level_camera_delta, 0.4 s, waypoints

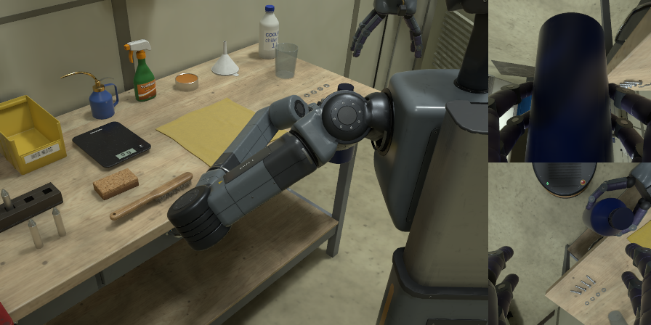R 414 534 1300, 0 100 0, -100 0 2, 151, tips 22 -87 176, 22 87 176, -22 87 176, -22 -87 176. L 303 761 1242, 67 50 55, -64 0 77, 93, tips 22 58 176, 22 -54 176, -22 -54 176, -22 56 175. Camera 1755, 1 59 81, 100 -1 0

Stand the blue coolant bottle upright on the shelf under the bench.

R500500500 L515645497500483500485t500470496i500543491m500541492r500456491
